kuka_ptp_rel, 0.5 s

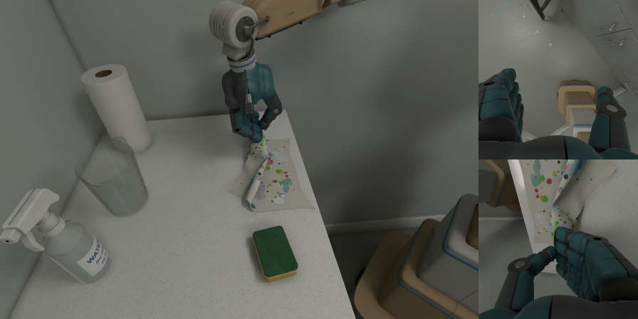R joints 3 68 76 -113 99 -144, 325 -660 96, -22 3 -98, 65 -74 -17, 0, tips 0 -14 180, 43 6 183, 14 6 184, -14 6 184, -43 6 183. L joints 49 13 55 15 -102 97, 653 241 88, 0 0 -100, 0 -100 0, 156, tips 0 97 180, 43 -93 183, 14 -93 183, -14 -93 183, -43 -93 183. Torso joints 684. Camera 766 -301 516, -51 -51 -70, -66 75 -6

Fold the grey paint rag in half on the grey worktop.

R: PTP_REL {A1 -1.75, A2 -4.51, A3 -0.98, A4 -2.21, A5 1.40, A6 -3.43}
L: PTP_REL {A1 0.10, A2 -0.02, A3 -0.22, A4 -0.01, A5 0.10, A6 -0.02}
